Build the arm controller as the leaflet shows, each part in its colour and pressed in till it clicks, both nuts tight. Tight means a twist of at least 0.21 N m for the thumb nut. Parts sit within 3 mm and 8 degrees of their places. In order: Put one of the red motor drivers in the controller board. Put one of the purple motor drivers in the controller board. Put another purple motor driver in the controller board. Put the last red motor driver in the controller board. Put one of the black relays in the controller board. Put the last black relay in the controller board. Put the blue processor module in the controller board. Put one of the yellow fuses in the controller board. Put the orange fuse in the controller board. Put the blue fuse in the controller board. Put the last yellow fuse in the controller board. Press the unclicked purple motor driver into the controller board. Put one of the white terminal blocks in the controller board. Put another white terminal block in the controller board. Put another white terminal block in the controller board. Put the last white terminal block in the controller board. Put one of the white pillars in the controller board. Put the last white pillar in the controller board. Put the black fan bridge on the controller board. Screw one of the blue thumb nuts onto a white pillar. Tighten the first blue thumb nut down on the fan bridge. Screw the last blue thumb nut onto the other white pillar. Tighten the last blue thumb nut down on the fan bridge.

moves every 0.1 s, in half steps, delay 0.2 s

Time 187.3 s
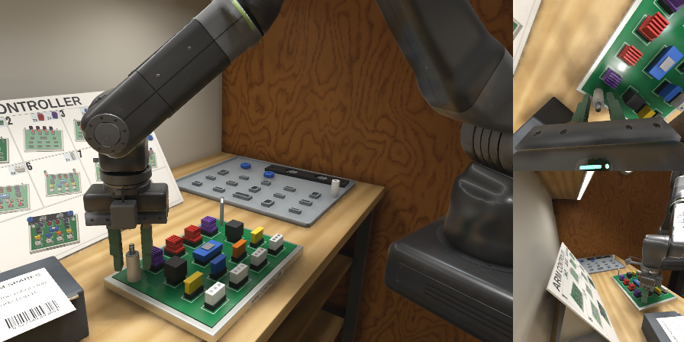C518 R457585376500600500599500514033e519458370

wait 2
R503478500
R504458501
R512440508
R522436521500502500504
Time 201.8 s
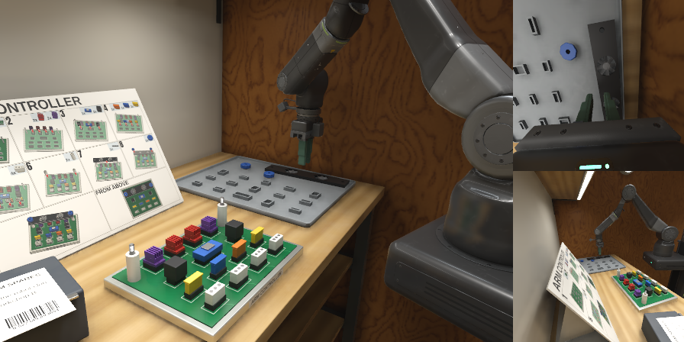C518 R543583515499600499552501585020e559458454

hold
R500498497501500501500
hold
hold
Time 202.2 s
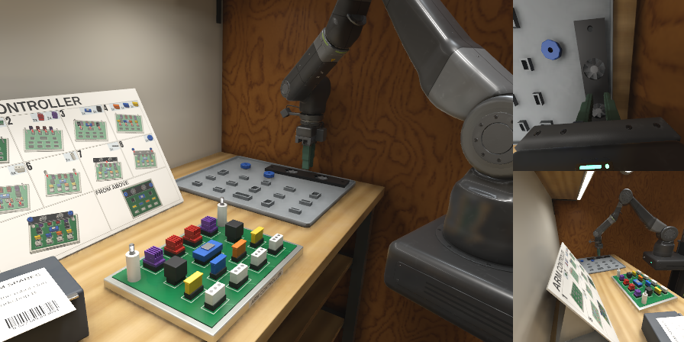C518 R544587517500600500550500587020e559460456

hold
hold
R500498497
R498498496
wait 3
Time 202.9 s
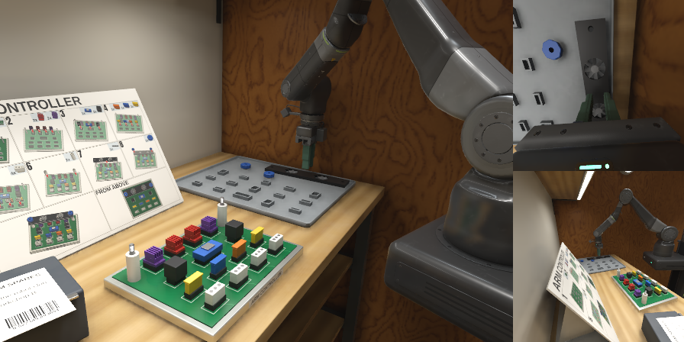C518 R544587517500600500550500587020e559460456

R499510499
R497522497
R497526497
R497522497
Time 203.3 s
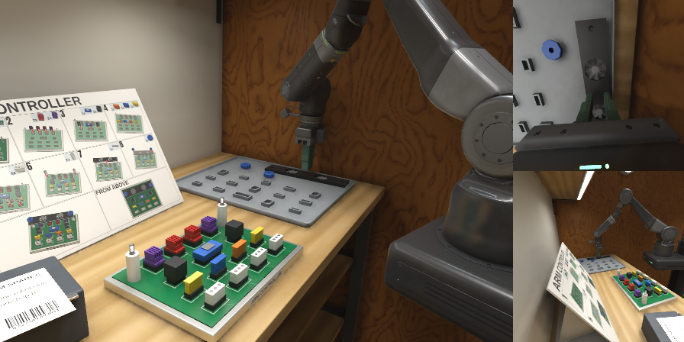C518 R544589517500600500550500587020e558461457

R496514493
R494504489
R492504485
R491504480
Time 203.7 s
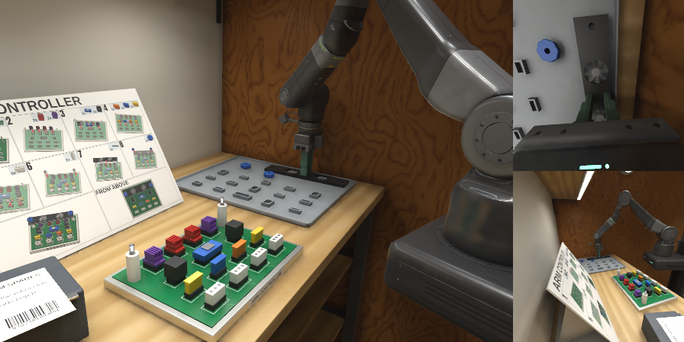C518 R543592516500600500550500587020e557463457

R491504480
R492502482
R495494490
R500484494500500500538
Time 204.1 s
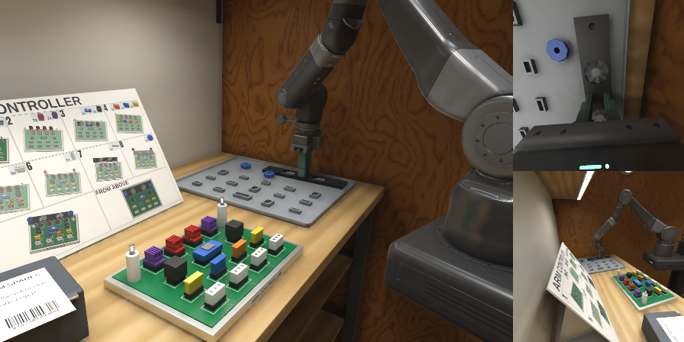C518 R541592512500600500550500587020e556462456

R503472497
R504466498
R504476501
hold
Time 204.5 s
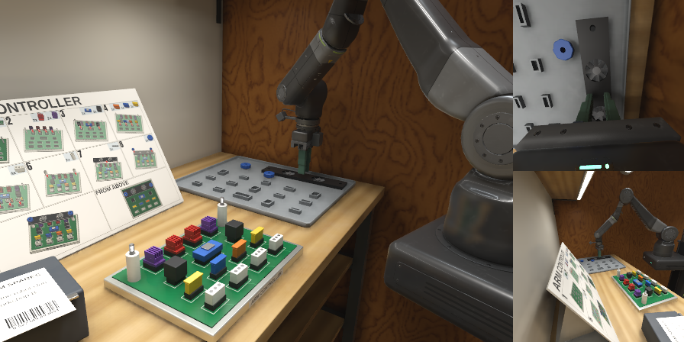C518 R541587512500600500550500587026e557459453

hold
hold
R500498497
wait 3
R500514497
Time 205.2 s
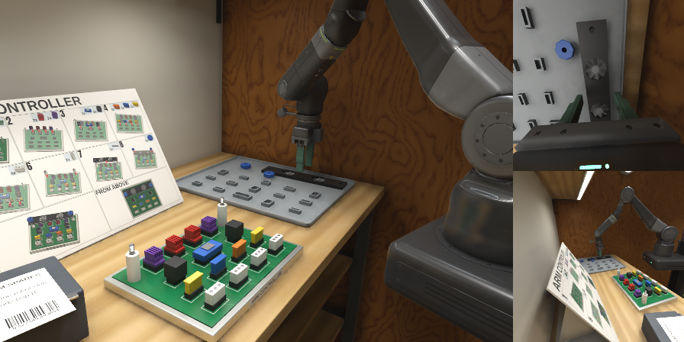C518 R541586512500600500550500587058e557458453

R500530497
R499536499
R499530499
R500516497
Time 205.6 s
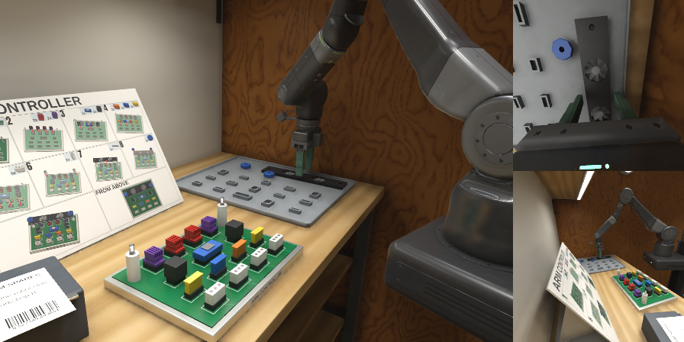C518 R541592512500600500550500587058e556461455

hold
hold
R501498499500500500460
R501500499500500500460
R500500500500500500460
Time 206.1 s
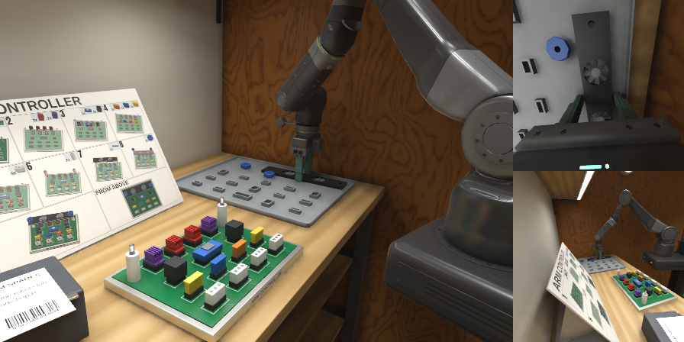C518 R541594512500600500550500587058e555463456

hold
R500498497500500500460
R500498497500500500490
R500498497500500500490
R501498499500500500490
hold
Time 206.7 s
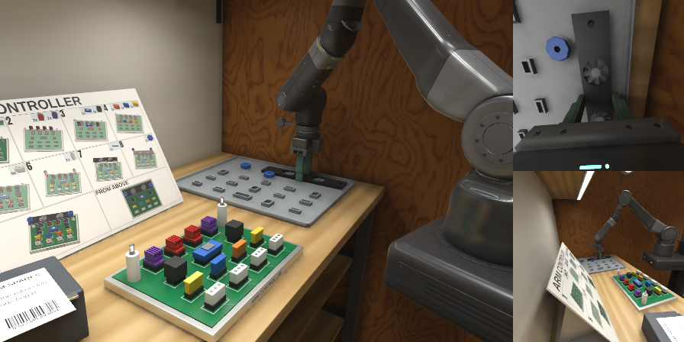C518 R541594512500600500550501587050e555463456

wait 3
R500484500
R500470497
R497450492
R491440480501498499500
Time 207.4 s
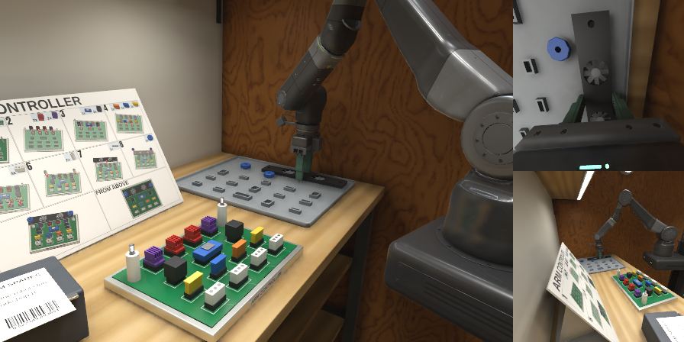C518 R541591512500600500550500587050e556461455

R475444457501486499500
R457460432500472500500
R447474414500464500500
R444480405500462500500
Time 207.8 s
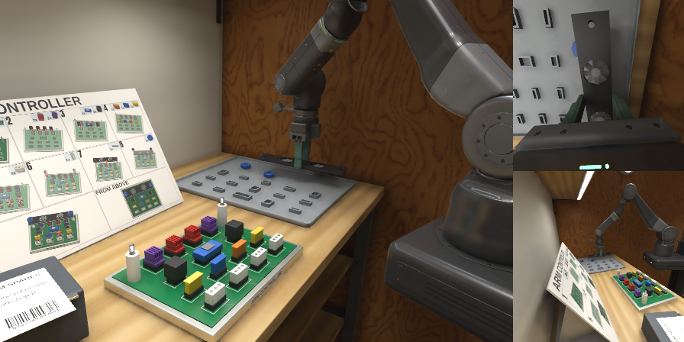C518 R536581504500600500541500591050e556452446

R443484403499462501500
R442484404499462501500
R444484405500462500500
R442484404500462500500
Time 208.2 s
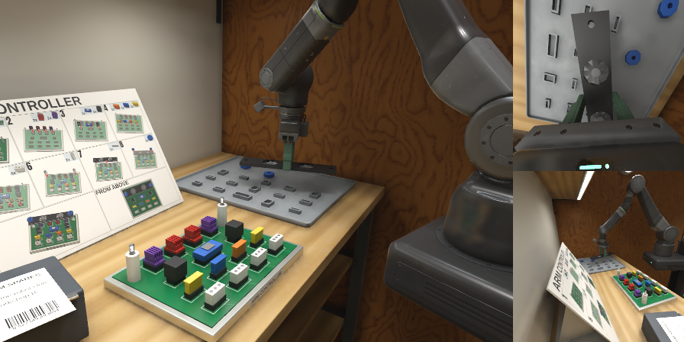C518 R523577484500600500513500599050e550446433

R442484404499464501500
R444484405499464501500
R445484404500462500500
R442484404500462500500
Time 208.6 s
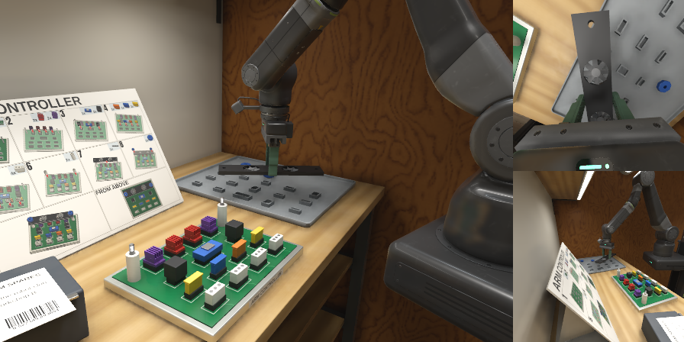C518 R511574464500600500486500599050e546442419

R442484404499462501500
R444484405497464500500
R444484405497464500500
R444484405500462500500
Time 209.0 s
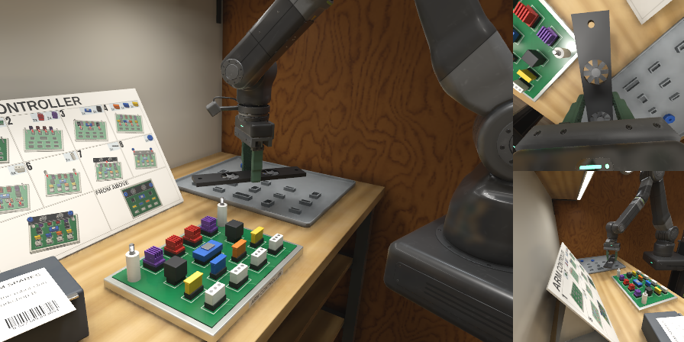C518 R497571441500600500456500590050e543440407

R445484404500462500500
R445484404499464501500
R444484405499464501500
R445484407499462501500
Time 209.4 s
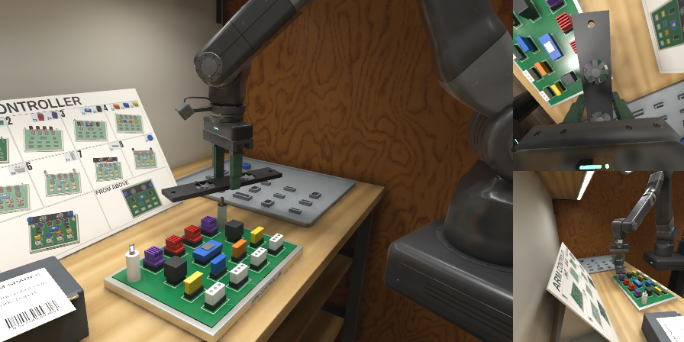C518 R486568423500600500436500576050e540439395

R447490411499462501500
R452500419499466501500
R470522447500478500500
R487538474
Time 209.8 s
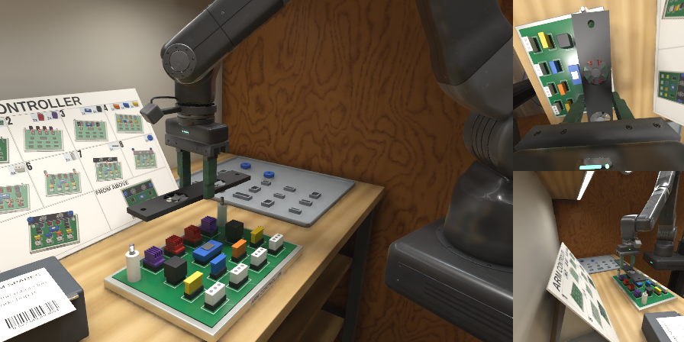C518 R474567404500600500417500556050e536441385

R497528492
hold
R503498503
hold
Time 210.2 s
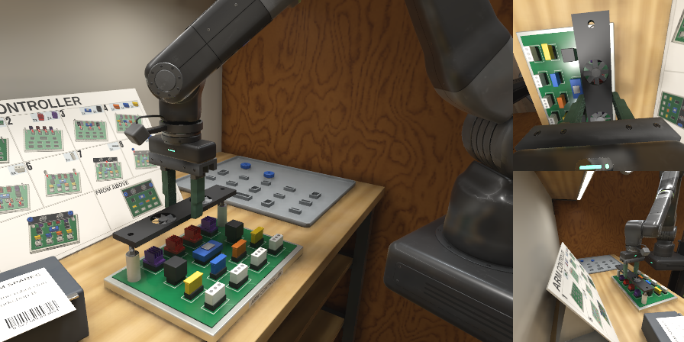C518 R472572400500600500415500553050e532444383

hold
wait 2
R504498501
hold
hold
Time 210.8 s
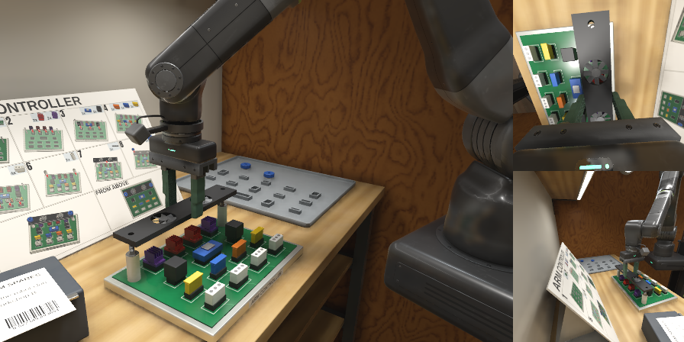C518 R472572401500600500415500553050e531444383

hold
R500506500
R500514500
R500516500
R500510500
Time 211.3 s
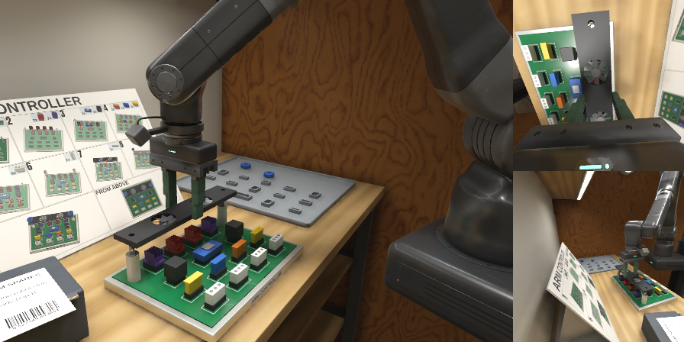C518 R472574401500600500415500553050e530445384

R503504500
hold
R503498500
hold
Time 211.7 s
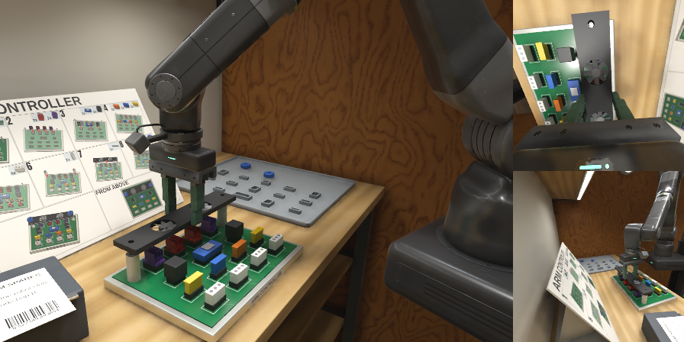C518 R472576401500600500415500553050e529446384

hold
R503506500
R503514500
R503514500
R503510500
hold
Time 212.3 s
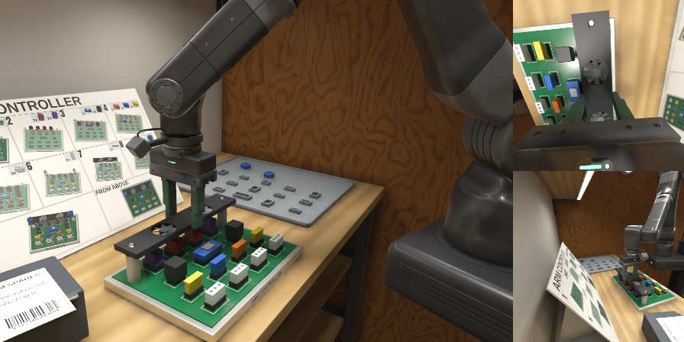C518 R472578401500600500415500553050e528447384

R503500500
hold
hold
R503500500500500500515
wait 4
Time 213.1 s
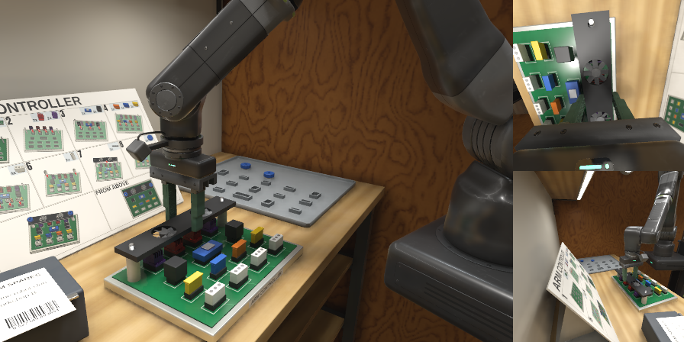C518 R472579401500600500415500553050e527447384

hold
hold
hold
R501480501
R503462503
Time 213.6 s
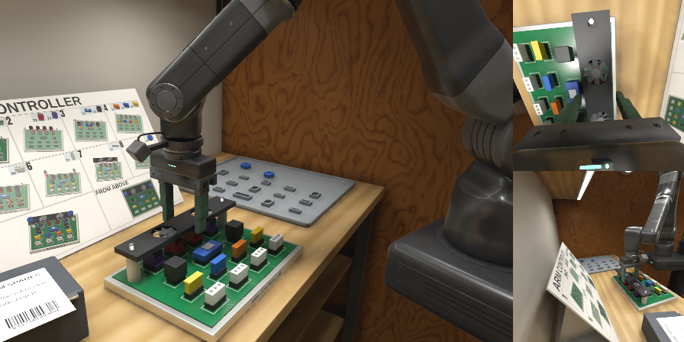C518 R472579401500600500415500553065e527448384

R512452517
R524454536500496500480
R539474561500492500500
R550496581500490500500
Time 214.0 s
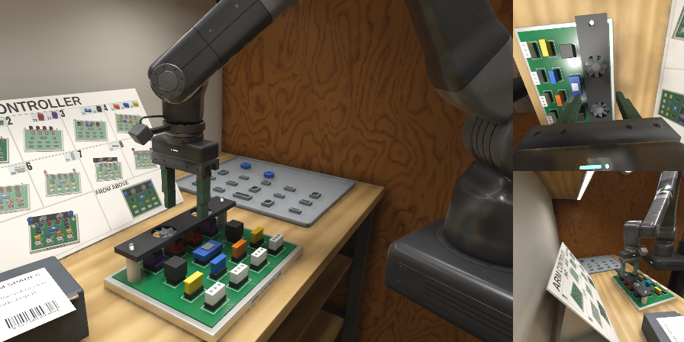C518 R474570405500600500415500552065e533443386

R556508592500490500500
R558510593500490500500
R556510592500490500500
R554510592501490499500
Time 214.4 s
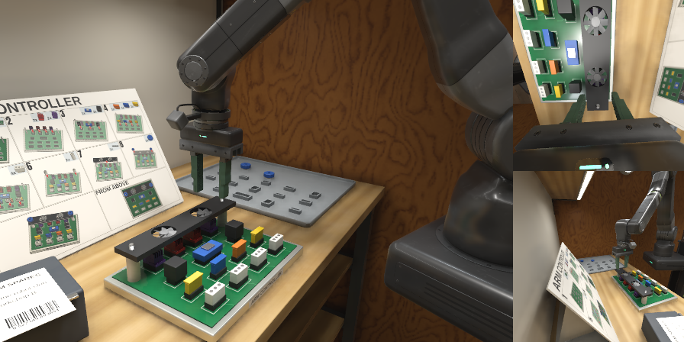C518 R485571423500600499411500545045e537441396

R552510593503490500500
R551510595501490501500
R547510596500490500500
R542510598501490499500
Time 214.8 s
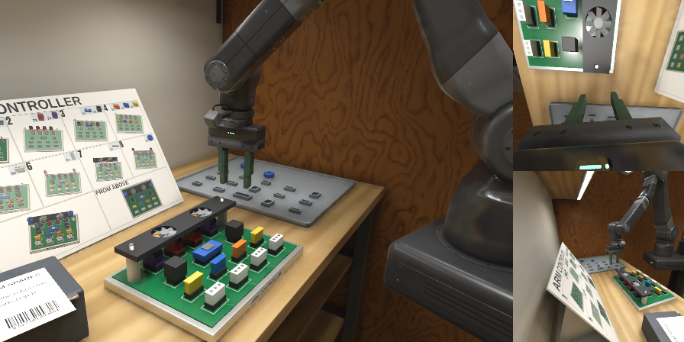C518 R496573443500600499408500539045e540441407

R541508599501490499500
R538508599503490500500
R534508601501492501500
R531510601500492500500
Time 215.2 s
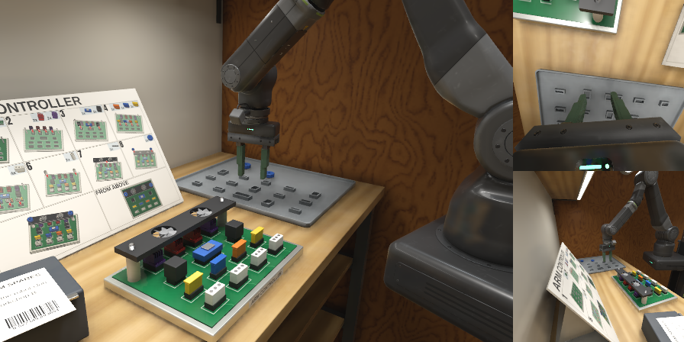C518 R504576464500600500405500532045e542445420

R527510603500490500500
R524510603503490500500
R524508603503490500500
R524508603501490499500
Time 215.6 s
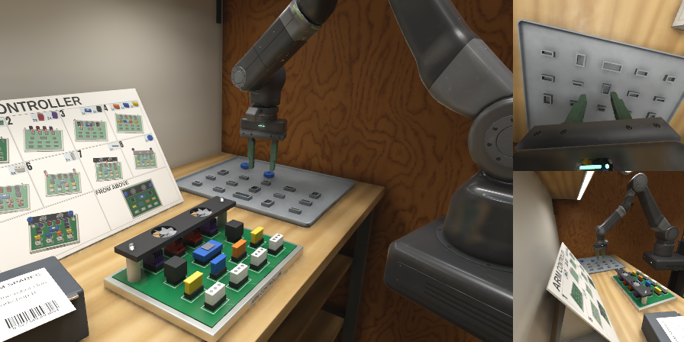C518 R510578486500600499403500525045e544451433

R526508601500490500500
R523512596501492501500
R516522567501494501500
R509532534
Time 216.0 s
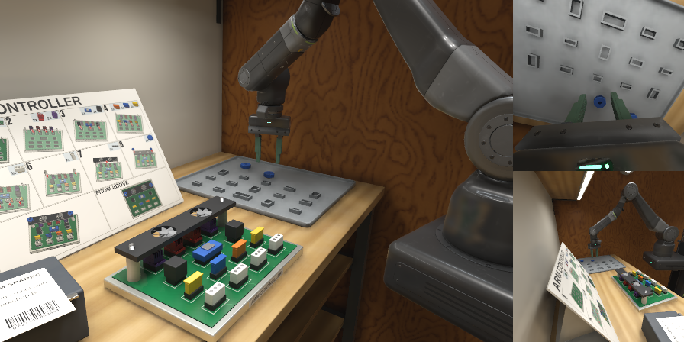C518 R515580508500600499402500518045e545460446

R503524511
R501508501
hold
hold
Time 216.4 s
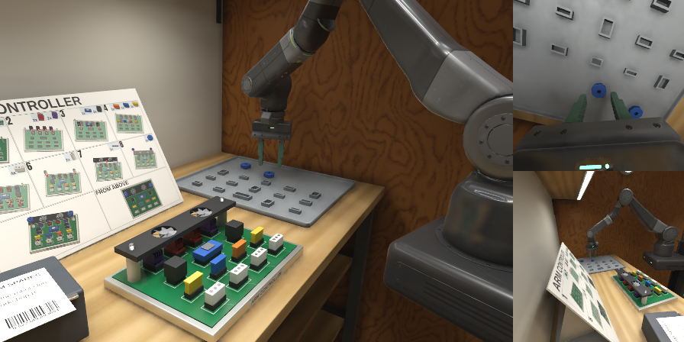C518 R516585513500600500401500517045e545464450

hold
hold
R500498497
R498498496
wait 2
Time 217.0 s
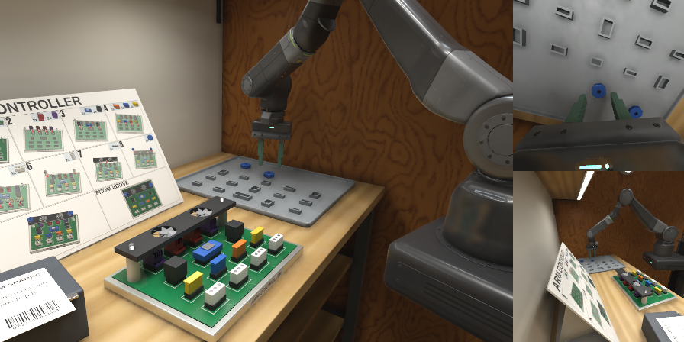C518 R516585513500600500401500517045e545464450

hold
R501516499
R501534499
R500542497
R500534497
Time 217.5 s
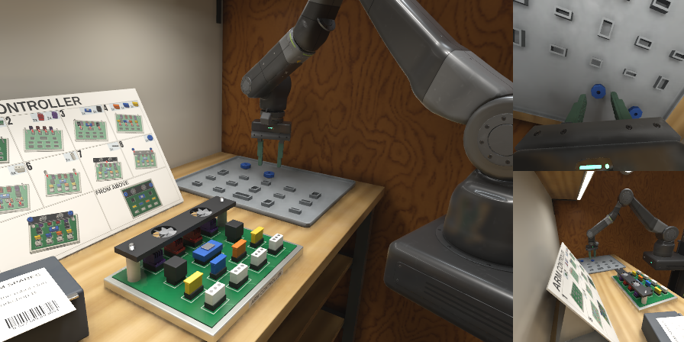C518 R515587512500600500401500517045e544466451

R500520497
R501506499500502500500
hold
R501498499500500500460
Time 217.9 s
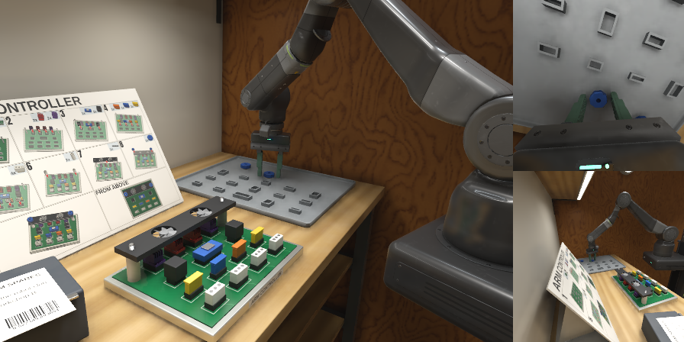C518 R515594512500600500401500517045e542469453

R501498499500500500460
R501498499500500500460
hold
R501498499500500500460
hold
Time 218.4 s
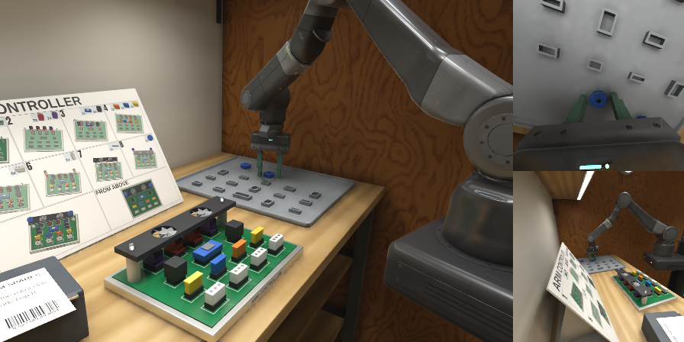C518 R515594512500600499402500517031e542469453

hold
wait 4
R499486499
R500472497
R500456494
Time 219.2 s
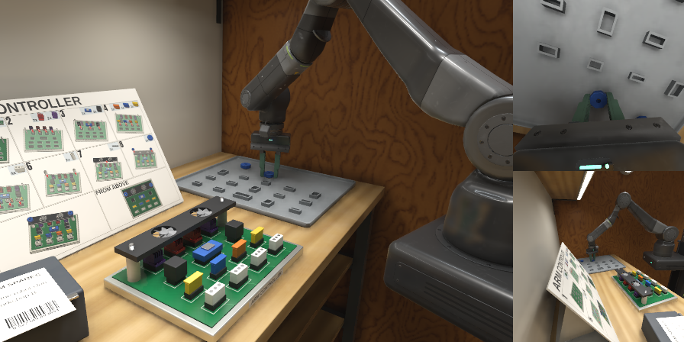C518 R515593512500600499402500518029e543469453

R497448486500498500500
R487448458500494500500
R478454427500488500500
R472466407500486500500
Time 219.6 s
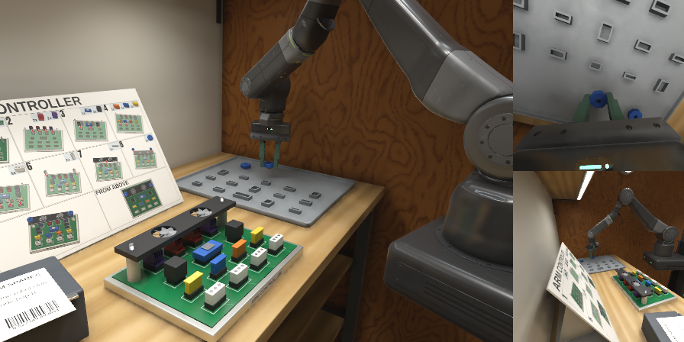C518 R514583508500600499401500516029e544461447

R470476400500486500500
R469484399500486500500
R469484399500486500500
R467484400500486500500
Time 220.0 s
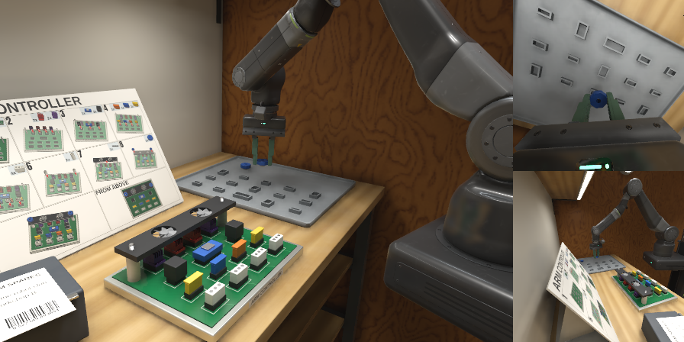C518 R508578488500600500400500505029e543452434

R470484400499486499500
R470484400497486500500
R470484400499486501500
R469484399500486500500
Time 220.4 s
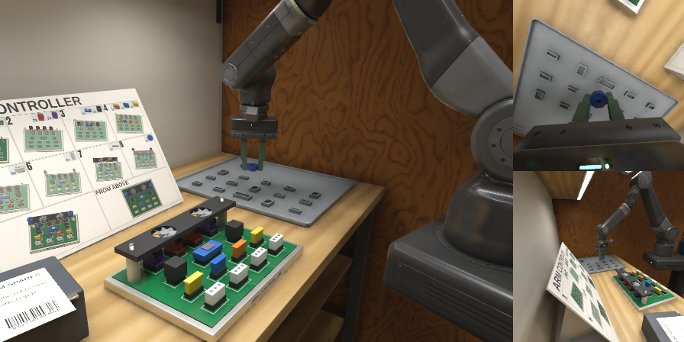C518 R501574467500600500400500495029e541446421

R469484399500484500500
R470482400499484501500
R472484402499486501500
R472484402497486500500
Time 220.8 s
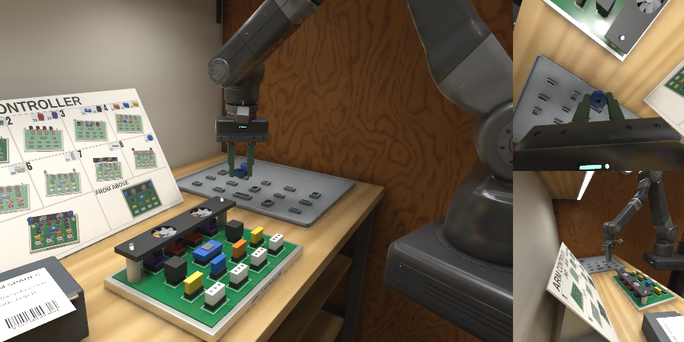C518 R494571446500600500401500483029e540441408

R472488407499486499500
R480502431500490500500
R489518459
R498518484499498501500
